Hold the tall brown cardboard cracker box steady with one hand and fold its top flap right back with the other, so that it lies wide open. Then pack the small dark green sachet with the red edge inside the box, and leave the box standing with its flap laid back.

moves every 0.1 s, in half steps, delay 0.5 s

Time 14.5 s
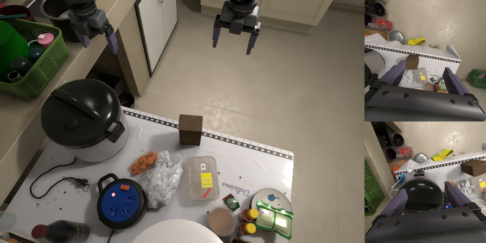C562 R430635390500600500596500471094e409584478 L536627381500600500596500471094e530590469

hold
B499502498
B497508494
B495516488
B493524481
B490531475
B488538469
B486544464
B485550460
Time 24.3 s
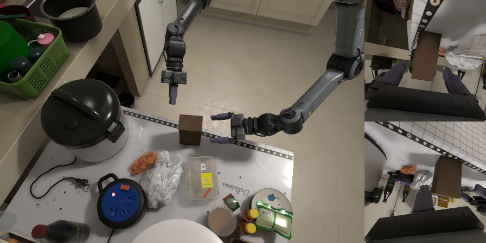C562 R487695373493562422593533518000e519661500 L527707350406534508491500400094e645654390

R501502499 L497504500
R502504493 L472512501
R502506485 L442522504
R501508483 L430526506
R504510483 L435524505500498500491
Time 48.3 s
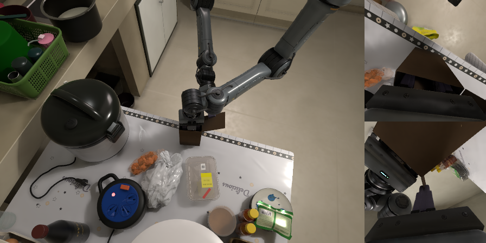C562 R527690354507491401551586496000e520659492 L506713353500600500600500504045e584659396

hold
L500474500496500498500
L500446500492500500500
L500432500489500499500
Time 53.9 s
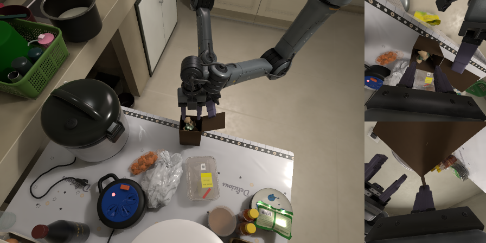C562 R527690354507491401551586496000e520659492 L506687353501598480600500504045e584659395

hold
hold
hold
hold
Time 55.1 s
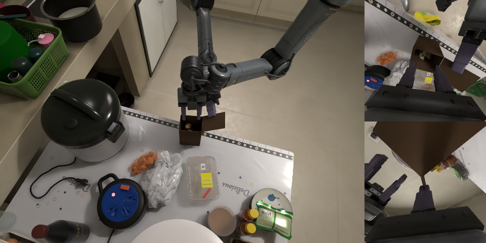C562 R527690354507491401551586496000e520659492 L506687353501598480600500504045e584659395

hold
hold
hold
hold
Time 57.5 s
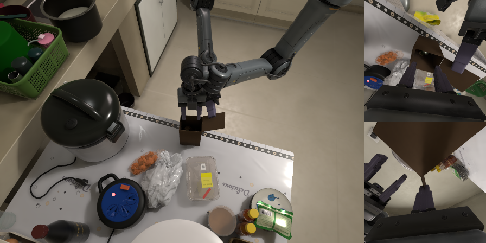C562 R527690354507491401551586496000e520659492 L506687353501598480600500504045e584659395

hold
hold
hold
hold
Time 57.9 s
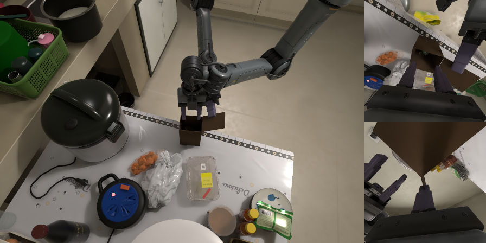C562 R527690354507491401551586496000e520659492 L506687353501598480600500504045e584659395

hold
hold
hold
hold
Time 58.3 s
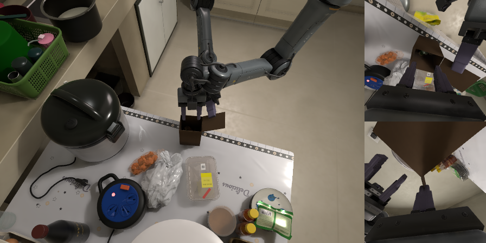C562 R527690354507491401551586496000e520659492 L506687353501598480600500504045e584659395

hold
hold
hold
hold
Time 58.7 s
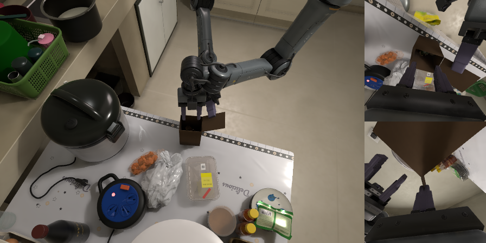C562 R527690354507491401551586496000e520659492 L506687353501598480600500504045e584659395

hold
hold
hold
hold
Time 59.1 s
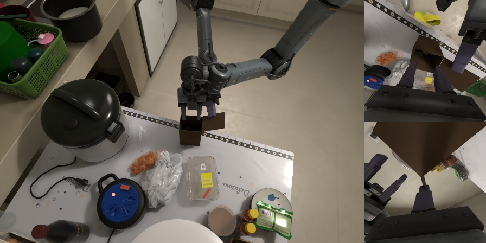C562 R527690354507491401551586496000e520659492 L506687353501598480600500504045e584659395

hold
hold
hold
hold
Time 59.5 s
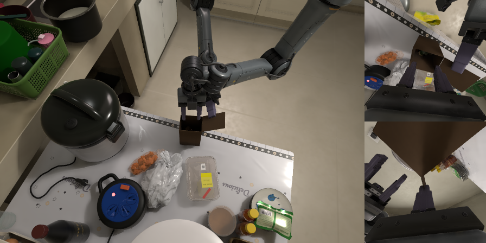C562 R527690354507491401551586496000e520659492 L506687353501598480600500504045e584659395

hold
hold
hold
hold
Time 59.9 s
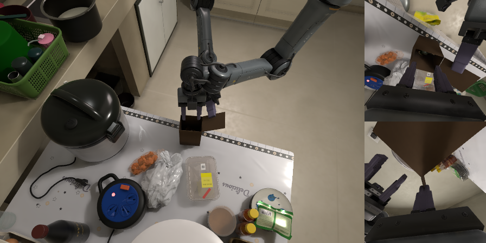C562 R527690354507491401551586496000e520659492 L506687353501598480600500504045e584659395

hold
hold
hold
hold
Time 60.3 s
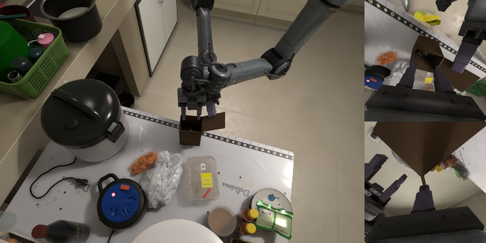C562 R527690354507491401551586496000e520659492 L506687353501598480600500504045e584659395

hold
hold
hold
hold
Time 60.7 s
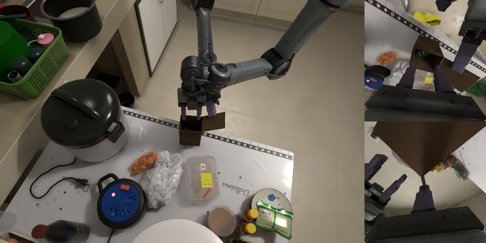C562 R527690354507491401551586496000e520659492 L506687353501598480600500504045e584659395

hold
hold
hold
hold
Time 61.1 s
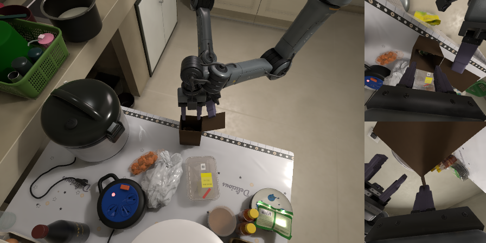C562 R527690354507491401551586496000e520659492 L506687353501598480600500504045e584659395

hold
hold
hold
hold
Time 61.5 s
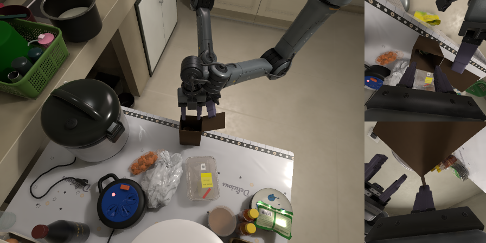C562 R527690354507491401551586496000e520659492 L506687353501598480600500504045e584659395

hold
hold
hold
hold
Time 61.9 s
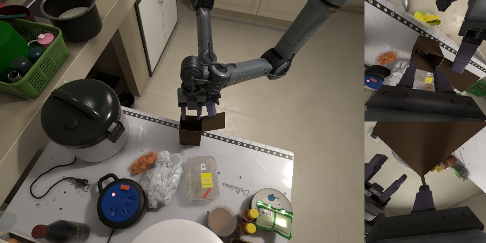C562 R527690354507491401551586496000e520659492 L506687353501598480600500504045e584659395

hold
hold
hold
hold
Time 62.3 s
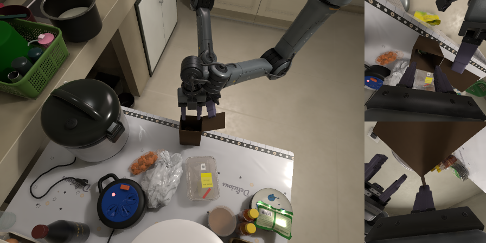C562 R527690354507491401551586496000e520659492 L506687353501598480600500504045e584659395

hold
R500500500501500499530 L501492501
L500484503
L500482503
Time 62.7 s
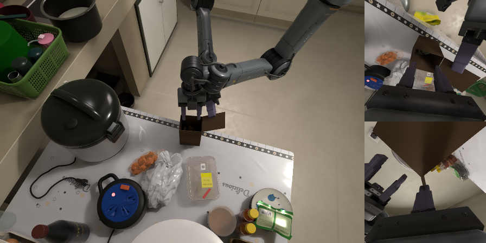C562 R527690354507491401551586496000e520659492 L506687353501598480600500504045e584659395

L499482501
R500500500 L499482501
L500480503
L500480503e499500493
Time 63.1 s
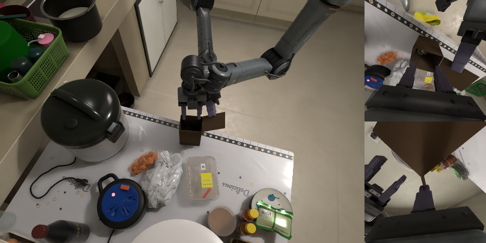C562 R527690354507491401551586496002e520659492 L506685353501598480600500504045e583659395

R501500504 L500482503499500499500e510500478
R499502525 L500484500e519500464
R496504552 L500488500e521498460
R495508566 L500494503e514498474
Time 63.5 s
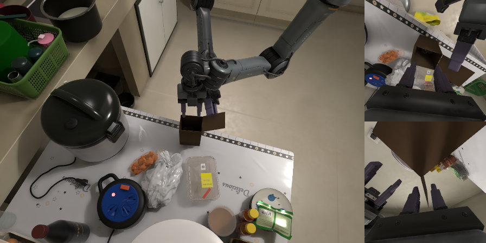C562 R527690354507491401551586496030e520660492 L506681354501598480600500504045e582659396

R495506566 Le506500492
R495504555
R496502538497500500500
R499502520
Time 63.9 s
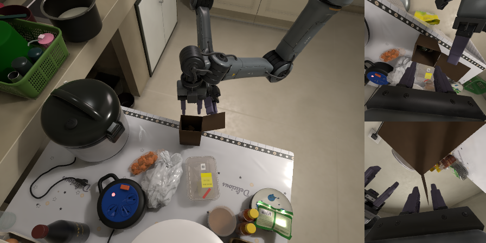C562 R527690360507492401551586496030e519660498 L506677354501598479600499504045e585659389

hold
hold
hold
hold
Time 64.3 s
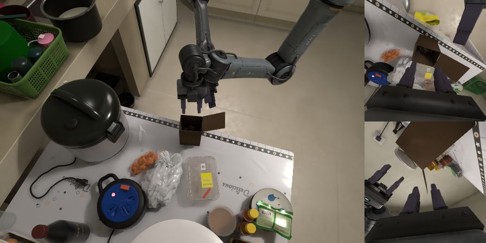C562 R526691372507491401551586496030e517661510 L506677354501598479600499504045e585659388

hold
hold
hold
hold
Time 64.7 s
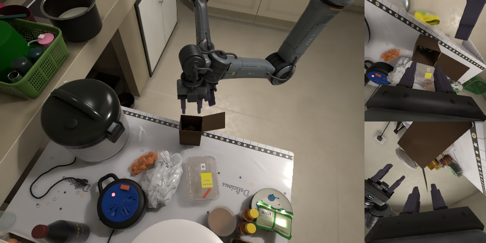C562 R526692373507491401551586496030e517661510 L506677354501598479600499504045e585659388

hold
hold
hold
hold
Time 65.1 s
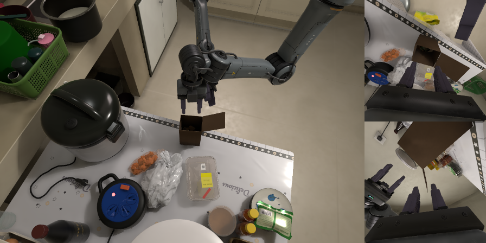C562 R526692373507491401551586496030e517661510 L506677354501598479600499504045e585659388

hold
hold
hold
hold
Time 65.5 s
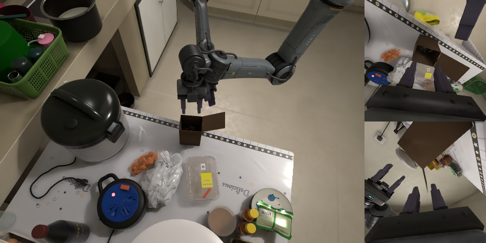C562 R526692373507491401551586496030e517661510 L506677354501598479600499504045e585659388

hold
hold
hold
hold
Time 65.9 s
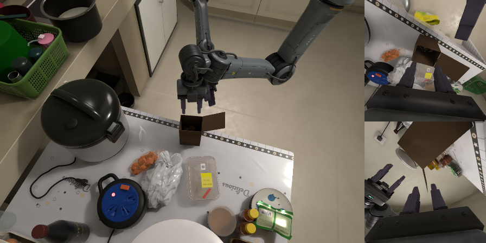C562 R526692373507491401551586496030e517661510 L506677354501598479600499504045e585659388

hold
hold
hold
hold
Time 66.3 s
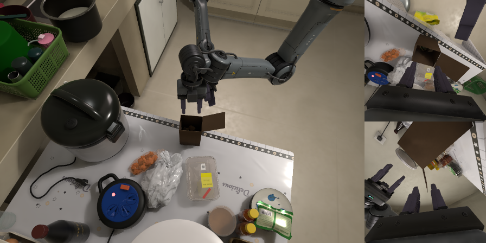C562 R526692373507491401551586496030e517661510 L506677354501598479600499504045e585659388

hold
hold
hold
hold
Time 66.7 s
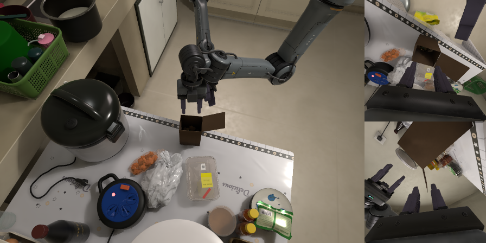C562 R526692373507491401551586496030e517661510 L506677354501598479600499504045e585659388

hold
hold
hold
hold
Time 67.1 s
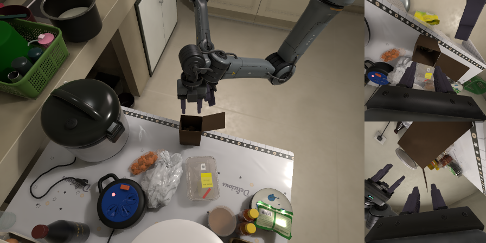C562 R526692373507491401551586496030e517661510 L506677354501598479600499504045e585659388

done
